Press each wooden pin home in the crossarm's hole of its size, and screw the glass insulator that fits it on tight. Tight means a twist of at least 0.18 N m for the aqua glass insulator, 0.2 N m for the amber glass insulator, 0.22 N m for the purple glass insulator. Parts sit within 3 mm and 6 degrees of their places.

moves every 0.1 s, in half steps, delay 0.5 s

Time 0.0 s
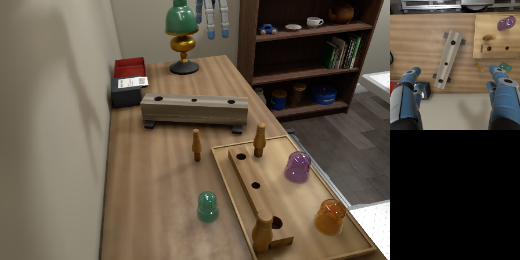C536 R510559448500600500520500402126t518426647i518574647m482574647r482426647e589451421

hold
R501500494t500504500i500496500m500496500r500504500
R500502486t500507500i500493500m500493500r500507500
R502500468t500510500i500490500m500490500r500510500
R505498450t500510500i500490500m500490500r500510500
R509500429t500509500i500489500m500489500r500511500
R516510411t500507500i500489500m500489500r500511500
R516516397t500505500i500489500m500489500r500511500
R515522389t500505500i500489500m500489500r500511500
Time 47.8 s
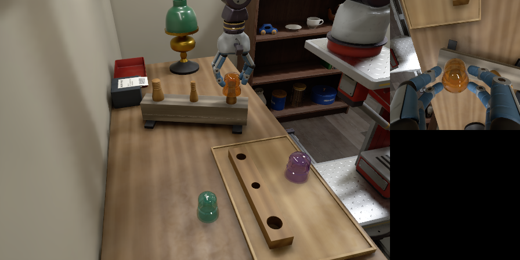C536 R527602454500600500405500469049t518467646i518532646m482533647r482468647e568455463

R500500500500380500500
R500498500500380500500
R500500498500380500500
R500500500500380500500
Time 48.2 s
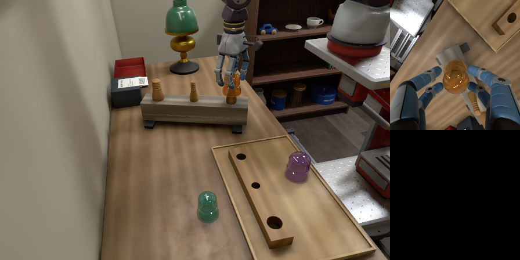C536 R527602454500600500459500409049t518467646i518532646m482532647r482468647e568455463

R500502500500380500500
R500500502500382500500t500502500i500499501m500498500r500502500
R500500500500390500500t500505500i500496501m500494500r500506500
R500500500500404500500t500508500i500492500m500491500r500509500
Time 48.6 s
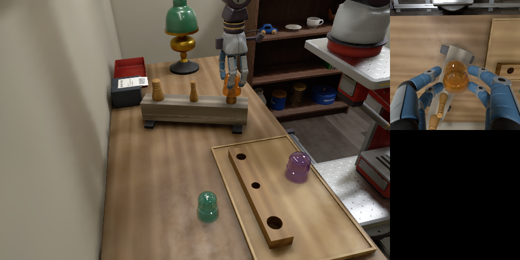C536 R527602454500600500541500409049t518467646i518532646m482532647r482468647e568455463

R500500500500440502500t500510500i500489500m500489500r500511500
R500500500500474502500t500505500i500494500m500494500r500506500
Rt500505500i500495500m500500499r500500499
Rt500503499i500495499m500493498r500507498
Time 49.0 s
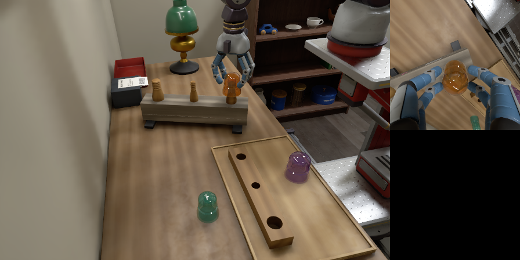C536 R527602454501600500594499467047t518469647i518532647m482531647r482469647e567455463

Rt500508497i500488496m500485495r500515495
R500502502500518498500t500510497i500485495m500482495r500518495
R500502502500548498500t500510497i500486495
R500500500500578500500m500484495
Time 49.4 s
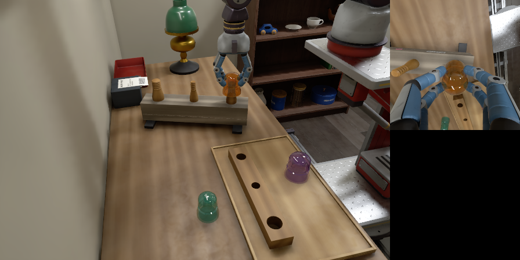C536 R527602454500600500600500494033t518476647i518525647m482525647r482474648e568455463

R500500500500602500500t500510496i500485495m500482494r500518494
R500500502500616500500t500512496i500483494m500480493r500520493
R500500502500620500500t500513495i500481493m500478492r500522492
R500500502500620500500i500480493r500521493
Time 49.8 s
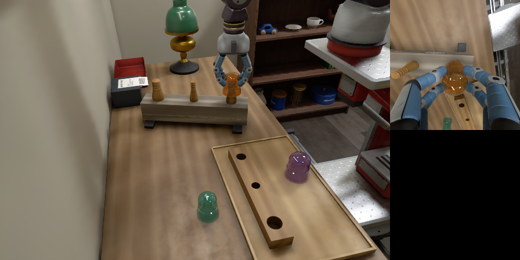C536 R527603454501600500598499480029t519477646i518523646m482524647r482475647e567455463

R500498502500620500500
R500498502500620500500
R500500502500620500500
R498500502500620498500
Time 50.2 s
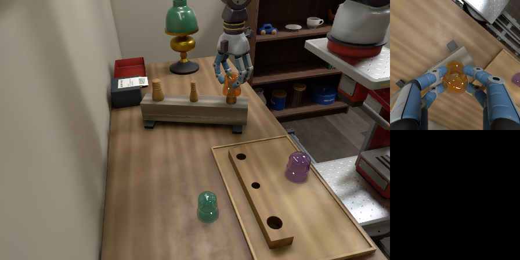C536 R527603454500600500557500418029t519478646i518523646m482525647r482476646e567455463

R498500502500620498500
R497500504500620500500
R499498504500620500500
R499498504500620500500
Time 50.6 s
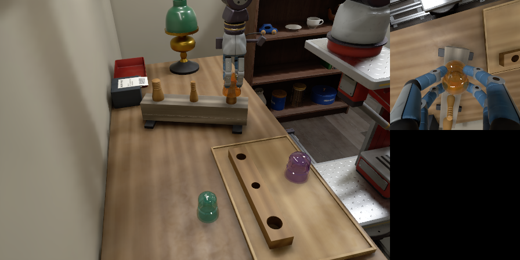C536 R527603454500600499478499403029t519479646i518523646m482525647r482477646e567455463

R499498504500620500500
R499498504500620500500
R499498504500620498500
R499498504500620498500
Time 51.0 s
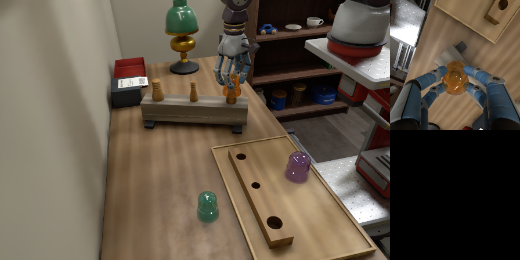C536 R527603453500600499413499451029t519479646i518523646m482524647r482477646e567455463

R501498504500620500500
R501498504500620500500
R501498504500620500500
R501498504500612500500t500506498i500490497m500489497r500511497
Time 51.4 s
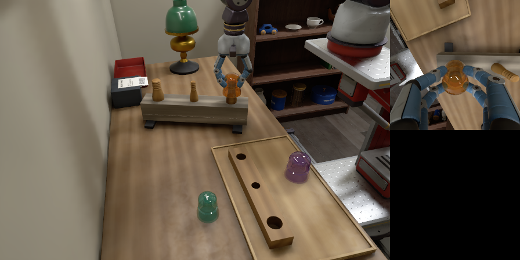C536 R527603453500600500405500532029t519478646i518523646m482524647r482476647e567455463

R502498502500598500500t500501500i500501500m500501500r500501500
R502498502500570500500t500499500r500501500
R502498502500538500500i500501500m500501500r500500499
R502498502500500500500i500501500m500501500r500500499
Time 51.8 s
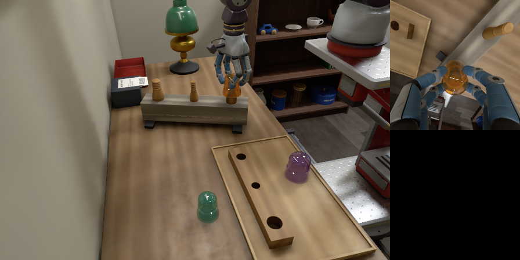C536 R527604454500600500461500592029t519478646i518522646m482523646r482476647e567455463

R500498500500464500500t500500499i500501500
R500498500500430500500t500497499i500506500m500505500r500496500
R502500500500402500500t499493500i500507500m500507500r500494500
R502500500502386500500t499491500i500507500m500506500r500494500
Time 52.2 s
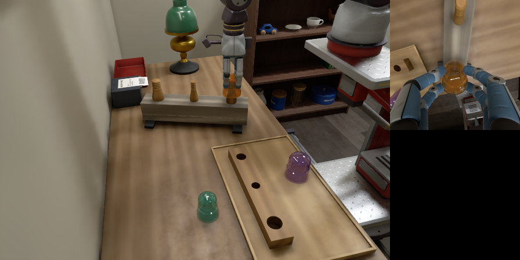C536 R527603454500600500511500599034t519475647i518524647m482525647r482474647e567455463

R500500498502382500500i500504500r500497500
R500500498500382500500t500499501
R500500500500380500500
R500500502500380500500
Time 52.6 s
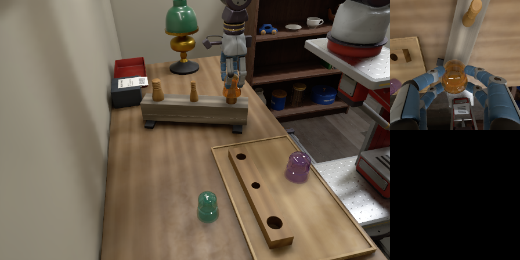C536 R527603454500600500469500595041t519472646i518528647m482529647r482470647e567455463

R500500500500380500500t500501500
R500500500500382498500
R500500500500382500500
R500500502500382500500
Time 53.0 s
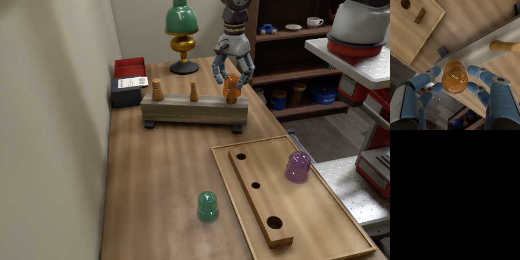C536 R527603454499600500409499541049t519467647i518532647m482532647r482467647e567455463

R500500500500380500500
R500500500500380500500
R500502500500380500500
R500500500500382500500
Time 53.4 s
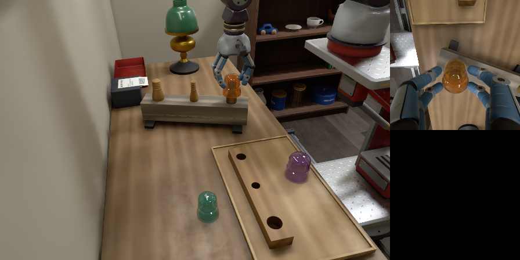C536 R527603454500600500408500460048t519468647i518532647m482532647r482467647e567455463

R500500498500382500500
R500500500500380500500
R500500500500380500500
R500500500500380500500
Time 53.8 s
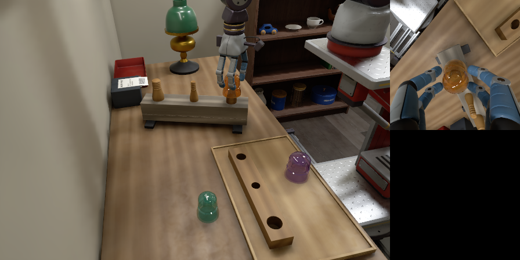C536 R527603454500600499468499405048t519468647i518532647m482532647r482467647e567455463

R500500500500382500500
R500500500500386500500t500504500i500496500m500496500r500504500
R500500500500394500500t500507500i500493500m500493500r500507500
R500500500500420502500t500510500i500490500m500490500r500510500
